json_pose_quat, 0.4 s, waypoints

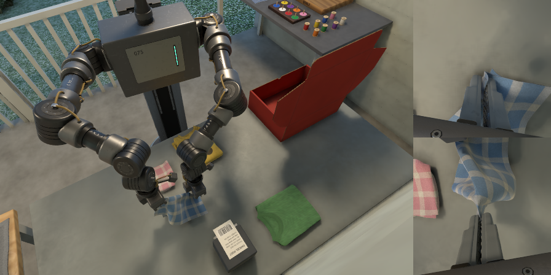R 612 -159 950, -1 9 -100, 97 24 1, 2. L 572 -24 796, 7 -8 -99, 99 16 6, 5. Base. Camera 974 -74 1777, -55 17 -82, 35 94 -5
{"right": {"position": [0.612, -0.159, 0.950], "rotation": [0.031, -0.616, -0.786, -0.030], "gripper": 0.002}, "left": {"position": [0.572, -0.024, 0.796], "rotation": [0.053, 0.650, 0.758, -0.006], "gripper": 0.005}, "base": [0.000, 0.000, 0.000]}

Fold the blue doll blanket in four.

{"right": {"position": [0.613, -0.159, 0.949], "rotation": [0.032, -0.616, -0.787, -0.030], "gripper": 0.000}, "left": {"position": [0.576, -0.023, 0.792], "rotation": [0.052, 0.650, 0.758, -0.006], "gripper": 0.000}}
